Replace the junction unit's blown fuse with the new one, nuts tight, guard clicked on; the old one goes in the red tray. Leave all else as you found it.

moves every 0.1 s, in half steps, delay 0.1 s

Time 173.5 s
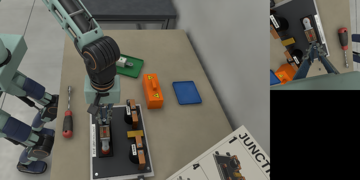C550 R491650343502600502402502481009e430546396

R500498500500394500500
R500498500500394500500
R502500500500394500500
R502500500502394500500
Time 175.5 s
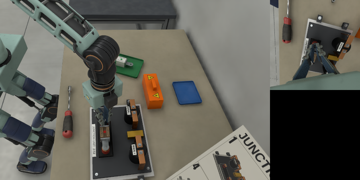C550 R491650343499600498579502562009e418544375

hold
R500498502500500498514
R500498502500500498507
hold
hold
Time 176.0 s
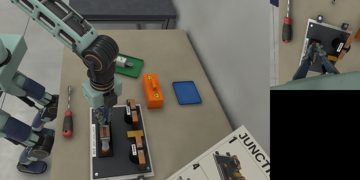C550 R491649343500600498578502562015e417543375

R500494498
R500482500
R500480500500508500500
R500488500500524502500
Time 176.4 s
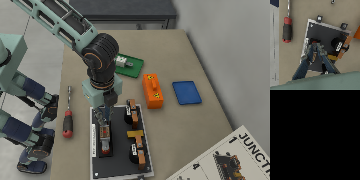C550 R491648343500600498579501562017e417543375

R500498500500548502500
R500502500500578500500
R498502500500596500500
R500500500500602500500
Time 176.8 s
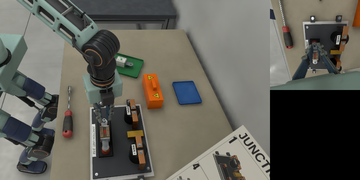C550 R491646343498600498598502520017e418543378

R500500500500602500500
R500500500500604500500
R500500500500602500500
R500500500500602500500
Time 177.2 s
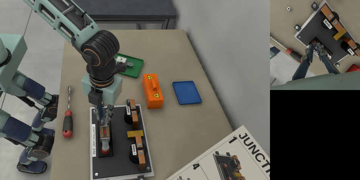C550 R491646343498600500584502445017e420542383

R500500500502604500500
R500500500502604500500
R500500500500602502500
R500500500500602502500
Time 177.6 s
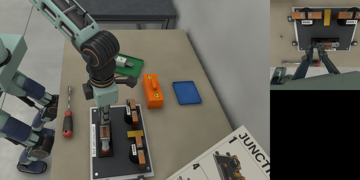C550 R491646343499600502530503405017e422543385

R500500500500602500500
R498500500500604500500
R498500500500604500500
R500500500500602500500
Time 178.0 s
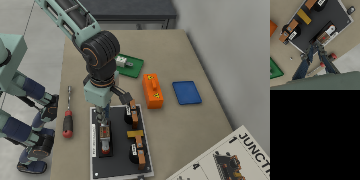C550 R491646343500600503446502416017e425544391

R500500500500604500500e518508527
R500500500500604500500
R502500500500604500500
R500500500500602500500
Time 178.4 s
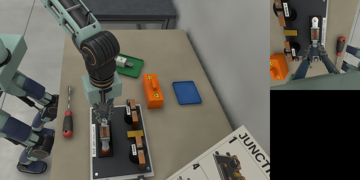C550 R491646343502600502403502478017e428545396

R500500500500588500500
R500502500500564500500
R500506500500536500500
R500514500
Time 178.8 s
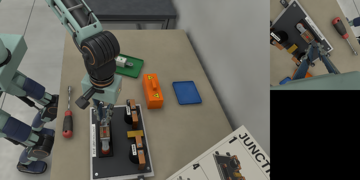C550 R491646342503600501405503532017e430546399

R500516500500502500500
R500514500
R500508500
hold
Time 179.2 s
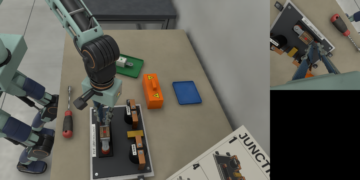C550 R491649342503600501407502538017e431547399

hold
hold
R500500500500500500484
hold
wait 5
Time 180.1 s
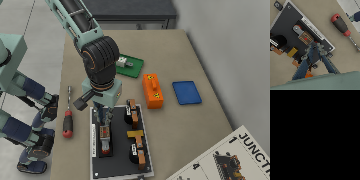C550 R491650342503600500407502537014e431547399

hold
hold
hold
R500500500500492500500
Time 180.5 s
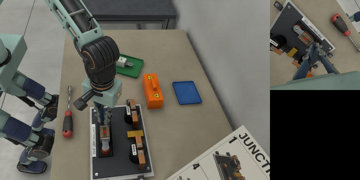C550 R491650342503600501407502537009e431547399

R500498500500476500500
R500498500500454500500
R500498500500428500500
R500498500500410500500
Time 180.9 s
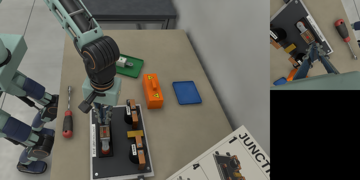C550 R491650343503600501401502512009e430547398

R500498500500404500500
R500498500500404500500
R500498500500404500500
R500498500500404500500
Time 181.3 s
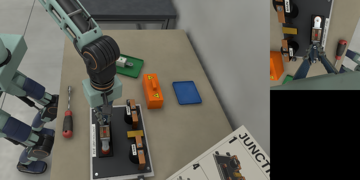C550 R491650343501600502417502444009e428545393

R500498500500404500500
R500500500500404500500
R500502500502406500500
R500500500502420500500
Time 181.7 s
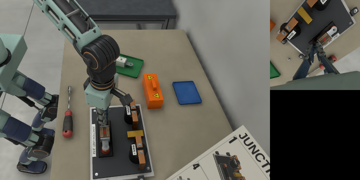C550 R491649343499600502484502401009e424544387

R500498500500440500500
R500498500500466500500
hold
hold
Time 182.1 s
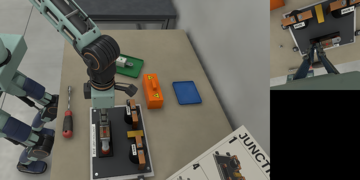C550 R491649343498600502514503401009e423544386

hold
R500494500
R501490502
R498484510
R496484518
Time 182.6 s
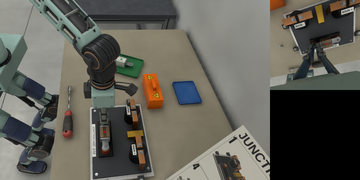C550 R491648343498600502514503401009e423543386

R490488533
R485498546
R481504555
R479508561
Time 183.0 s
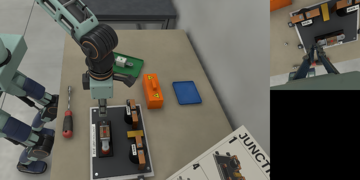C550 R489646352498600502514502401009e418539391

R479510563
R479510565
R479510565
R479512563
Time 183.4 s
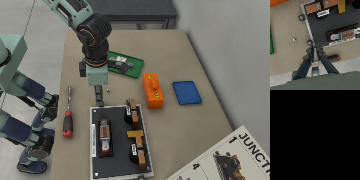C550 R484648365499600502514502401009e413535396

R480514559
R483516554
R486524540
R489528528
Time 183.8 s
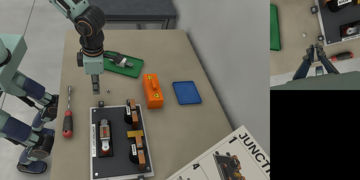C550 R480651377498600502514502401009e410533400

R495530519
R497530514
R498526508
R499522506
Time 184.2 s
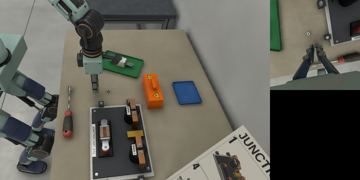C550 R479658382498600502514503401009e412534401

R500516502
R500514500
R500508500
hold
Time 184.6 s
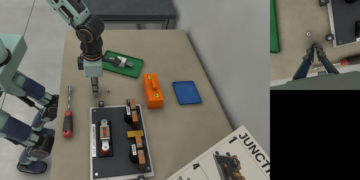C550 R479662382498600502514503401009e414535400

hold
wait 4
R500502500500500500514
R500502500500500500508
hold
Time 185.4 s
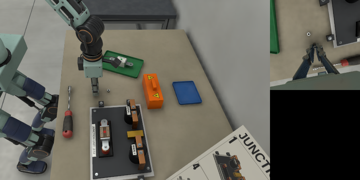C550 R479662382498600502514503401011e414535400

hold
hold
hold
R500482500
R500464500500502500507
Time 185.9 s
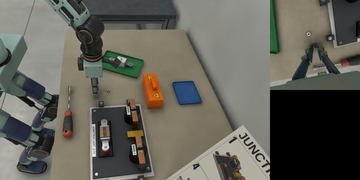C550 R479662382498600502514503401018e414535400

R501454494500514500500
R503454486500528500510
R505458479500536500500
R508464475500538500503
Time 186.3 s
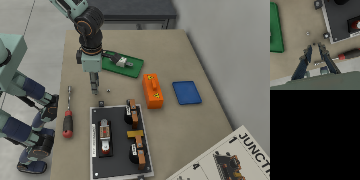C550 R479653381499600503503503400030e409533401

R509474469500536500500
R511482463500534500500
R512490460500536500500e518510500
R514494456500536500504
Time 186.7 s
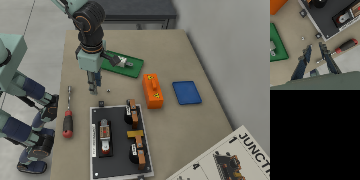C550 R481647374500600503476503403033e409533401

R514496456500534500500
R513498454500534500500
R513498456500534500500
R514496458500534500505
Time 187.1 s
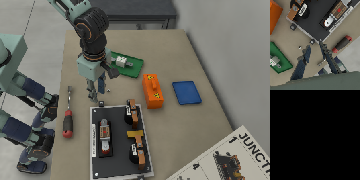C550 R484645364500600503451503413037e414535399

R513496456498534500500
R513498456498534500500
R513496456500534500500
R513496456500534500504
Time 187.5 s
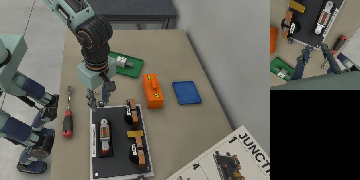C550 R487645353501600503427502431042e420539396

R513496456500534500500
R514496456500534500500
R515496454500534500500
R513498454498534500505
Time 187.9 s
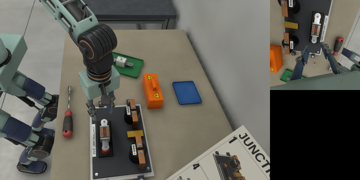C550 R490644345501600503414502450046e424542394

R510500457498534500500
R509506461500534500500
R506514465500530500500
R505522470498526500500
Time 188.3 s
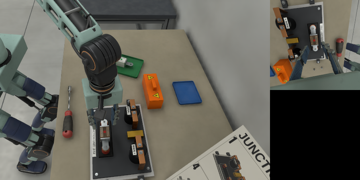C550 R492644335501600502404502474051e429547390

R504528484498516500500
R503530497500504498496
R500528500
R498520500500500500494
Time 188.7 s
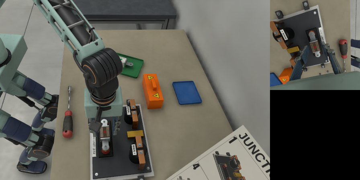C550 R493650331502600502401502486050e432551388

R500514500
R502508500
R500504500
hold
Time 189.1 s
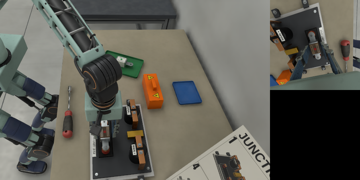C550 R493653331502600502401502486044e433552387

hold
hold
R500500500500500500460
R500500500500500500460
R500500500500500500460
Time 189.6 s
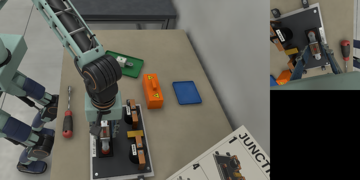C550 R493653331502600502401502486043e433552387

R500500500500500500467
hold
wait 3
R500496500
R500494500
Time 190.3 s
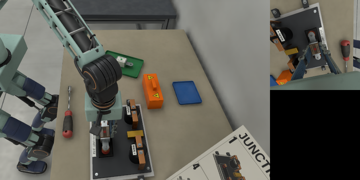C550 R493653331502600502401502486031e433552387

R500490500
R500486500
R500484500
R500484500
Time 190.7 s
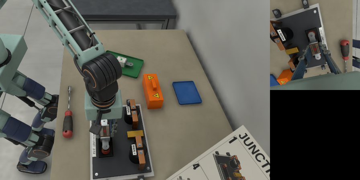C550 R493651331502600502401502486031e433551388

R500486500
R500490500
R500494500
hold
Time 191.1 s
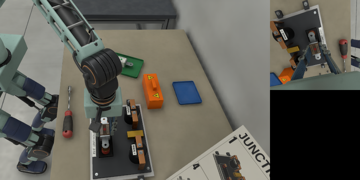C550 R493649331502600502401502486031e432550388

hold
hold
R502484490498498500500
R503468480
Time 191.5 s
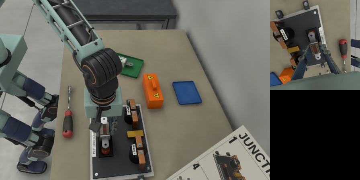C550 R493648331502600502401502486031e432550388

R503464470498498500500
R505472462497496497500
R508482450493492496500
R509488436489490495500
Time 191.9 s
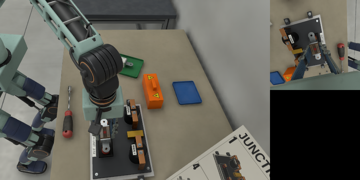C550 R494642324503600500402503483031e431551385

R511496427487488495500
R511500420487488495500
R511500418487488495500
R511500418487488495500
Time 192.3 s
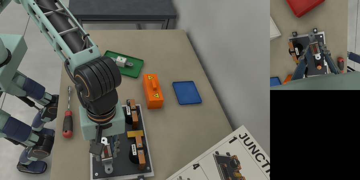C550 R497641307507599491404504474031e433555379

R513502417487488495500
R513502417487486495500
R513500419487486495500
R513498421485488494500
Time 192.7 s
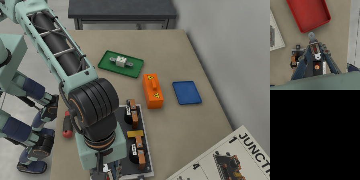C550 R499641289511598483407504464031e435562370

R513500419485488494500
R513502419487488493500
R513502417487488493500
R515502421487488495500
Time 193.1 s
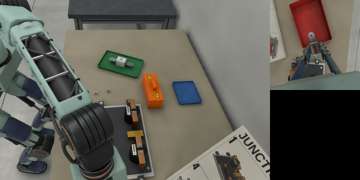C550 R502642272517595475411504455031e435570360

R513504427487486495500
R511510435487488495500
R507516452491492496500
R507522471
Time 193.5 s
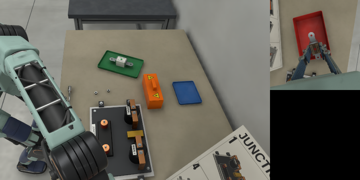C550 R505643257522592469415502447031e434583349

R506530483
R504536491
R503534497
R503530497
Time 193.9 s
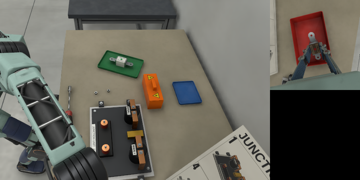C550 R506651253523592468416502446031e433592344

R502524499
R502518499
R502514500
R500512502
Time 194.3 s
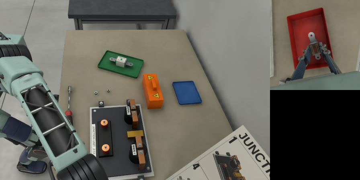C550 R506656253523592468416502446031e434594344

R500508502
R500500500
hold
hold
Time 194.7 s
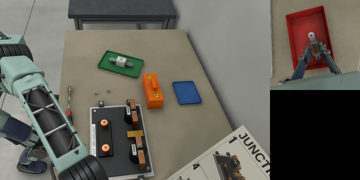C550 R506657253523592468416502446031e434594345

R500500500
R500502500
hold
hold
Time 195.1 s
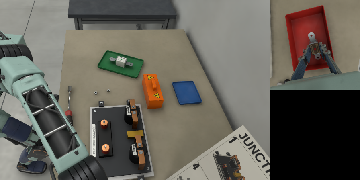C550 R506658253523592468416502446031e434594344

R500502500
R500504500
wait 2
R500506500500500500515
hold
R500504500500500500504
hold
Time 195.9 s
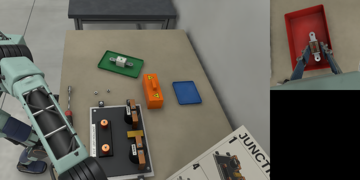C550 R506659253523592468416502446045e434594344

hold
hold
R500500498500500500514
hold
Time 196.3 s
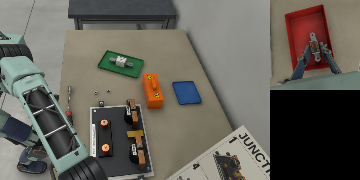C550 R506658253523592468416502446038e434594344

hold
hold
hold
hold
R496480507
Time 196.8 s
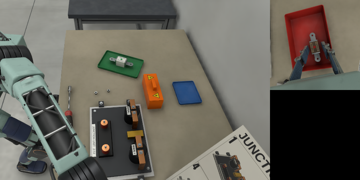C550 R506658253523592468416502446050e434594344

R491460512
R490450516
R490456514
R491460520
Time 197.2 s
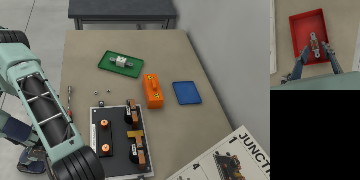C550 R504649256523592468416503446050e434584348

R491462531
R493466548503492505500
R494470562506484508500
R493478572506482510500
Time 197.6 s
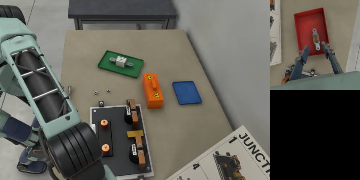C550 R503642264523593470418502443050e433574354

R491480582506482510500e499444549
R490482584508482510500e497452549
R491484582508482510500
R493486583508482510500
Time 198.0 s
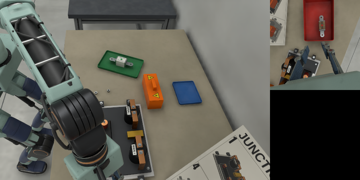C550 R501638281520595477427499432050e431561365

R493486589508482510500
R496490594508486508500
R498494596507488506503
R500498597504490507500
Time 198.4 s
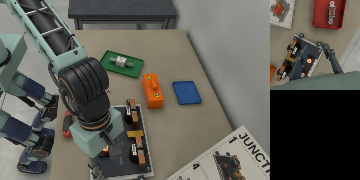C550 R500636301517597484435499424050e428552374

R502500597504490507500
R504502597505490505500
R503500599505490505500
R502498597505490505500
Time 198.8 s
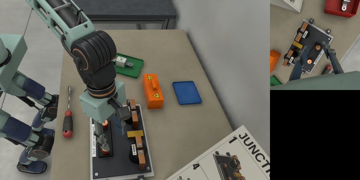C550 R500636322514598488442499419053e425545385

R502500597505490505500
R502500597504490507500
R504500597504490507500
R506500598505490505500
